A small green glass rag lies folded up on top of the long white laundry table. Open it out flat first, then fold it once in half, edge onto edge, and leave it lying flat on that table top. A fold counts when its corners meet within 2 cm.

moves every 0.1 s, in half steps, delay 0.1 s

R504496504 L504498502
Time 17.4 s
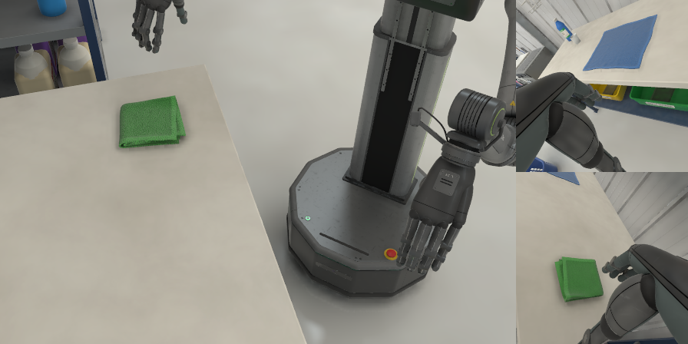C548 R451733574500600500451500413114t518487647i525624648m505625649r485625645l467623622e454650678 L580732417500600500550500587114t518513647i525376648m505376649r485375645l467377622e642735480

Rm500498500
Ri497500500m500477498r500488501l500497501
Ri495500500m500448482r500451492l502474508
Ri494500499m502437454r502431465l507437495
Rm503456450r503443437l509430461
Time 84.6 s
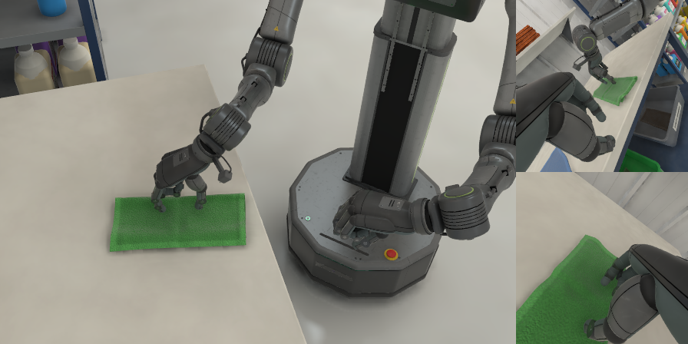C548 R463773467500600500400500490042t518515648i518596649m507552588r488548578l474546571e515737552 L551748428462592502582534453014t518466648i518422649m508448588r488452578l475453571e638729476

hold
hold
R500504508t500497500i500503500
R500516514500502500500
R499522518t500498500
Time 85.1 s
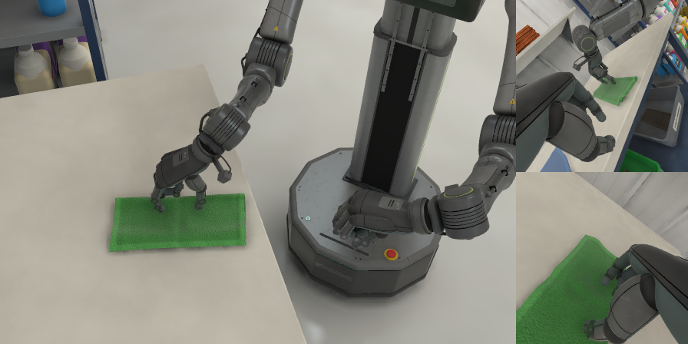C548 R463774467500600500400500490044t518513648i518598649m507552588r488548578l474546571e515737552 L551748428462592502582534453014t518466648i518422649m508448588r488452578l475453571e638729476

hold
R500508506
R500504504
hold
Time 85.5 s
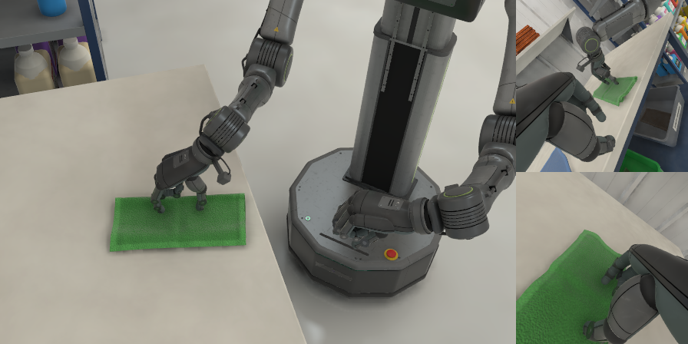C548 R463777469500600500400500491045t518512648i518599649m507552588r488548578l474546571e515738554 L551748428462592502582534453014t518466648i518422649m508448588r488452578l475453571e638729476

R500504504
R502504504500492500500
R502504506500478500500
R502502510500466500500
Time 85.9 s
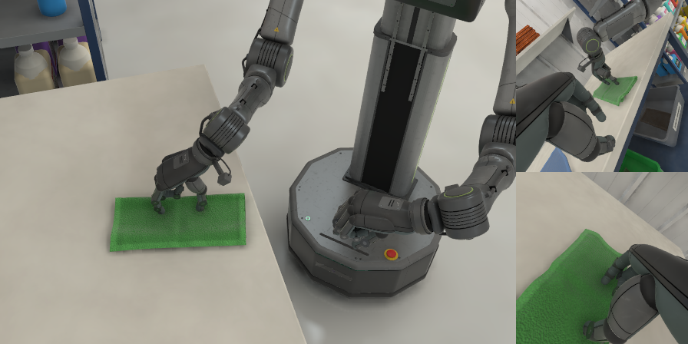C548 R463777469500600500401500489046t518512648i518599649m507552588r488548578l474546571e515739554 L551748428462592502582534453014t518466648i518422649m508448588r488452578l475453571e638729476

R502502512498460500500
R502502512498456500500
R502502512500454500500
R502502510500454500500
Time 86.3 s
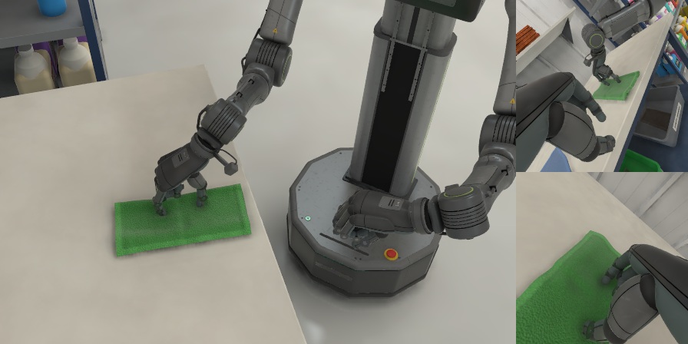C548 R463778470500600500406500467046t518512648i518599649m507552588r488548578l474546571e515743559 L551748428462592502582534453014t518466648i518422649m508448588r488452578l475453571e638729476

R502502512500456500500
R502502512500456500500
R502502512500454500500t499500500
R502502512500454498500
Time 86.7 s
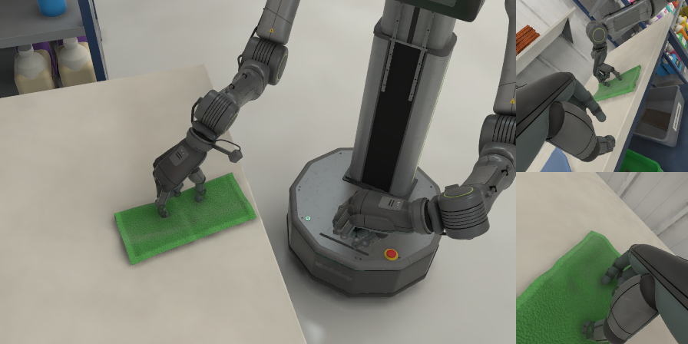C548 R463778472500600501417500444046t518512648i518599649m507552588r488548578l474546571e512746565 L551748428462592502582534453014t518466648i518422649m508448588r488452578l475453571e638729476

R504502512498454498500
R504502512498456498500i500499501
R506502512498454500500
R508502514500454500500
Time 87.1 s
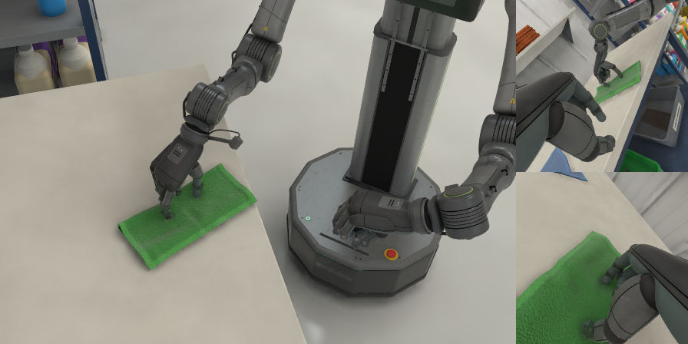C548 R464778473500600500434500425045t518513648i518600650m507552588r488548578l474546571e508748570 L551748428462592502582534453014t518466648i518422649m508448588r488452578l475453571e638729476

R509502516500454500500t499499500i500499500
R513502518500456498500
R515502519500456498500t500503500
R519502519500454498500t500508500i501495500m500500496r500500497l501501497
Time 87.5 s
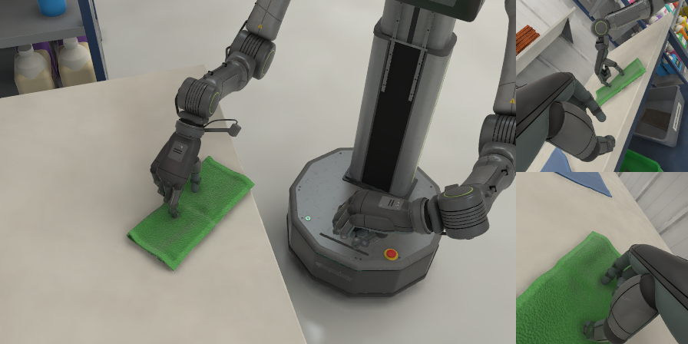C548 R465778475499600500455500411045t518513648i517599650m507552588r488548578l474546571e504749575 L551748428462592502582534453014t518466648i518422649m508448588r488452578l475453571e638729476

R521502521500454498500
R523502521500454498500m500500496r500500496l501501497
R525502521500456498500t500503500i501496500m500500496r500500497l500500497
R527502523500456498500r500501497l500501498
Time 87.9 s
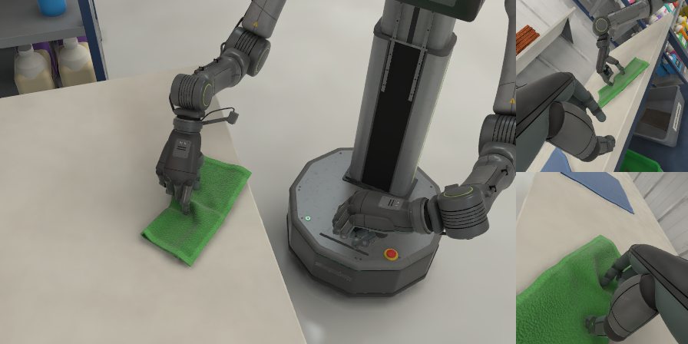C548 R469778478500600500482500402034t518522648i518595650m507552583r489548574l475547567e500749580 L551748428462592502582534453014t518466648i518422649m508448588r488452578l475453571e638729476

R531502523500454498500i500498500m500500499r500501499
R539502525500454498500i500498500m500500502r500500501l500500501
R549502528500456498500m500500503r500500502l500499502
R557502532500462500500t500501500m500500503r499500502l500499502
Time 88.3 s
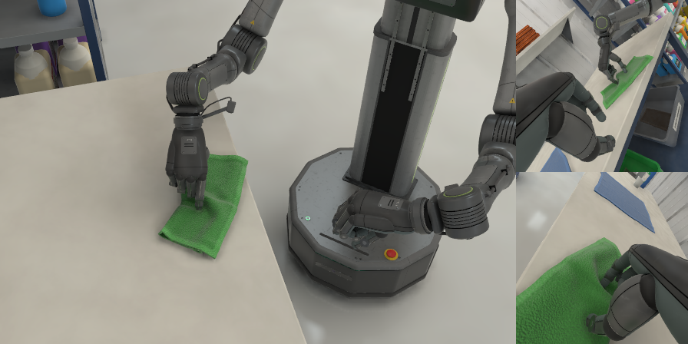C548 R474777481500600500505500400032t518523648i518593650m507552583r489548574l475548566e499750582 L551748428462592501582534453014t518466648i518422649m508448588r488452578l475453571e638729476

R565502532500470500500r499500502l501500502
R571502530500478498500m500500502
R575502528502484498500r500500501
R573504528502486498500r500500501
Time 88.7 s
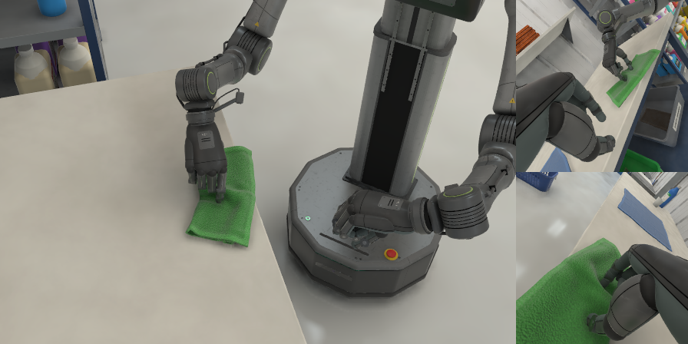C548 R484778486500600499521499402030t517524648i518592650m507552586r488548576l475547569e502753584 L551748428462592502582534453014t518466648i518422649m508448588r488452578l475453571e638729476

R569502528502488498500l500499501
R555502524m500500501
R536502515502494500500
Rr500500501
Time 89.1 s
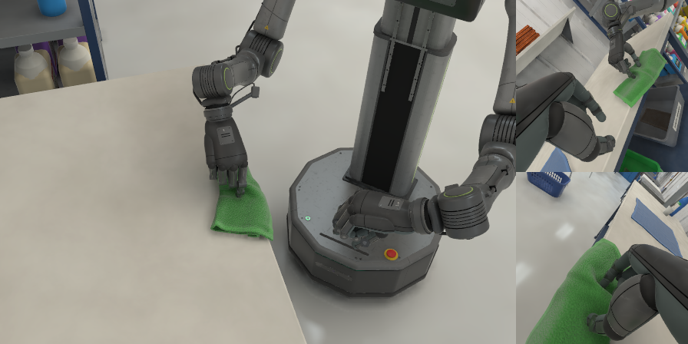C548 R494777490500600500527500404030t517524648i518592650m507552587r488548577l474546570e510757586 L551748428462592502582534453014t518466648i518422649m508448588r488452578l475453571e638729476

hold
R502502504500500498500
hold
hold
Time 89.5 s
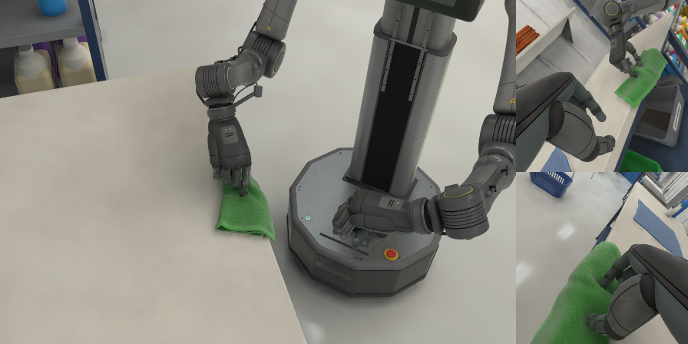C548 R495777490500600500528500404030t517524648i518592650m507552587r488548578l474546570e512757586 L551748428462592502582534453014t518466648i518422649m508448588r488452578l475453571e638729476

hold
hold
R502502502
hold
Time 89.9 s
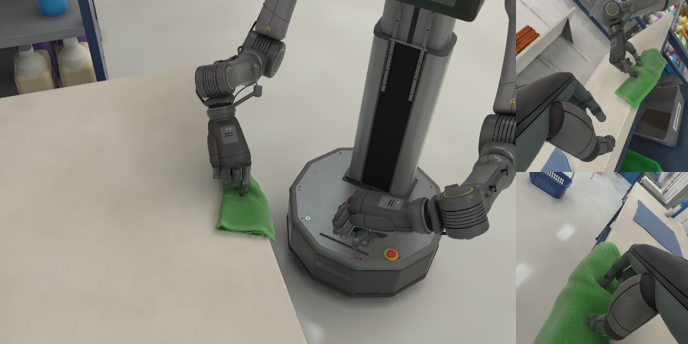C548 R495777490500600500528500404030t517524648i518592650m507552587r488548578l474546570e511757586 L551748428462592501582534453014t518466648i518422649m508448588r488452578l475453571e638729476

hold
hold
Rt501497501i500501500
Rt501491501i500505500m500500501r500500501l500500501
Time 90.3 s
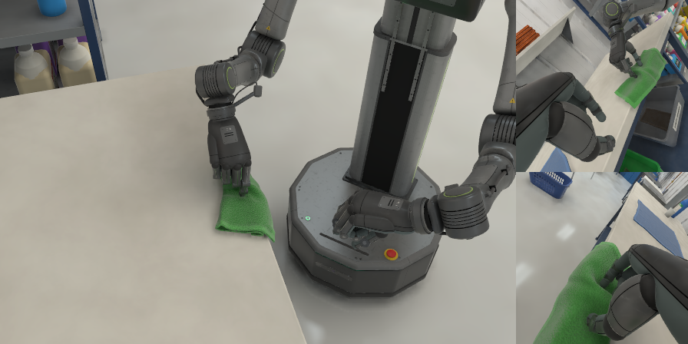C548 R495777490500600500528500404030t517524648i518592650m507552587r488548578l474546570e511757586 L551748428462592501582534453014t518466648i518422649m508448588r488452578l475453571e638729476

Rt501487500i500509500
Rt500488500m500500501
Rt500491499i500507499
Rt500494499
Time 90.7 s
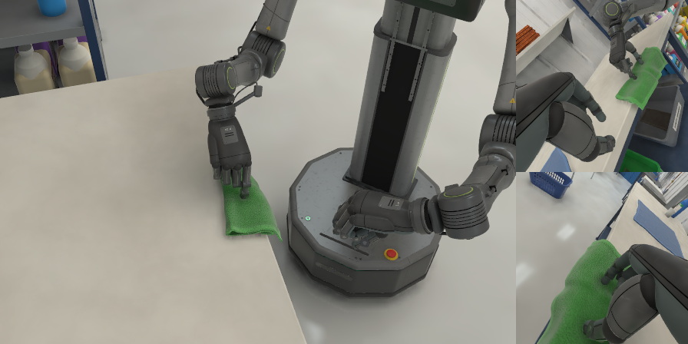C548 R496777490500600500528500404046t518512648i518600649m507552588r488548578l474546571e511757586 L551748428462592501582534453014t518466648i518422649m508448588r488452578l475453571e638729476

Rt500495500
Ri500503500
Rt499496500
R502502502500498500500
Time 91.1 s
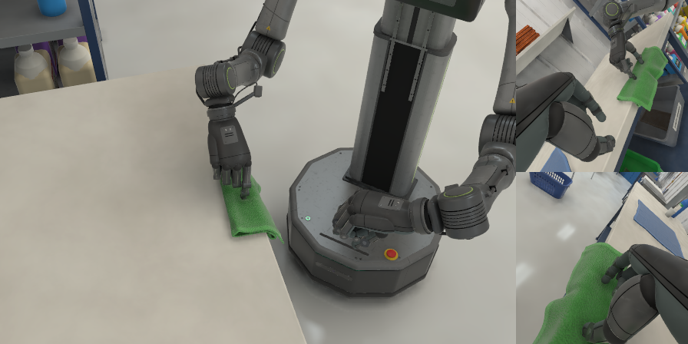C548 R496778490500600500528500404049t518510648i518601649m507552588r488548578l474546571e512757586 L551748428462592501582534453014t518466648i518422649m508448588r488452578l475453571e638729476

R502502502500492500500
R502502502500484500500
R502502504500478500500
R502502504500474500500t499498500i499502501
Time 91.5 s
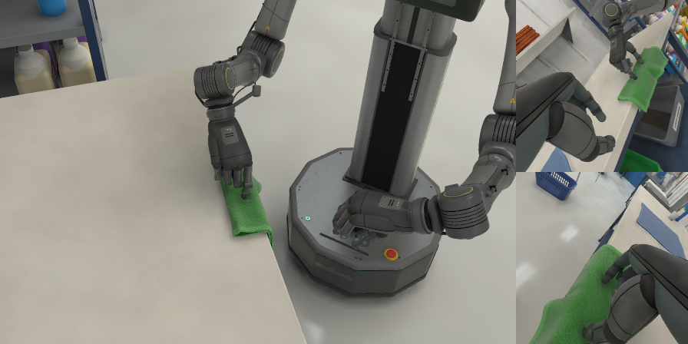C548 R496778490500600500533500406050t518509648i518601649m507552588r488548578l474546571e511757586 L551748428462592501582534453014t518466648i518422649m508448588r488452578l475453571e638729476

R502502504500474498500
R502500502502474498500
R502502502502480498500t499498500
Rt500503500i501500500
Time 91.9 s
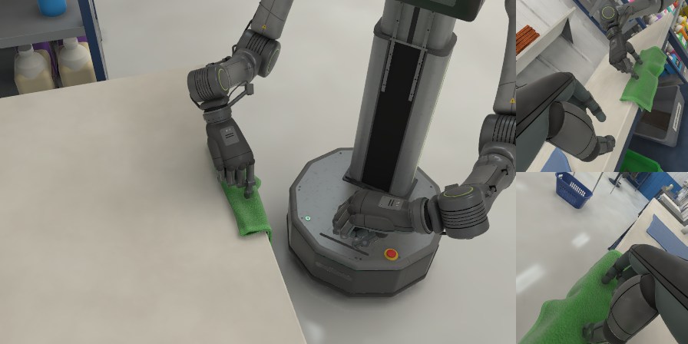C548 R496778490500600500546500411049t518509648i517601650m507552588r488548578l474546571e508755585 L551748428462592501582534453014t518466648i518422649m508448588r488452578l475453571e638729476

Rt500508500i501495500m500500498r500500498l501501498
Rt501512500i502491500m500500496r500500496l501501497
hold
Rt500506500m500500496r500500497l501501497
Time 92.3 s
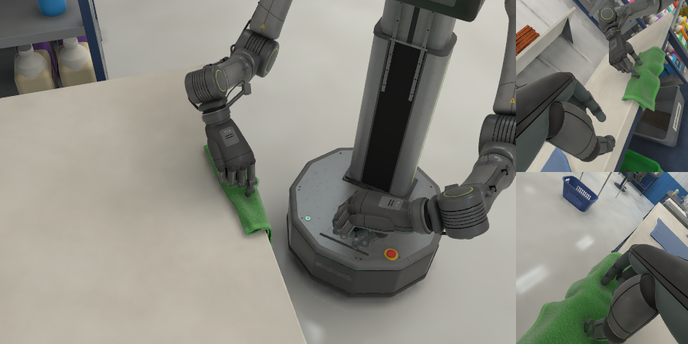C548 R496778490501600500549500413039t518518648i518596650m507552585r488548576l475547568e507755584 L551748428462592501582534453014t518466648i518422649m508448588r488452578l475453571e638729476

Rt500504500i500496499m500500496r500500497l501501497
Rm500500496r500500497l500500497
Rm500500498r500501498l500500499
Rm500500501r500501500l500500501
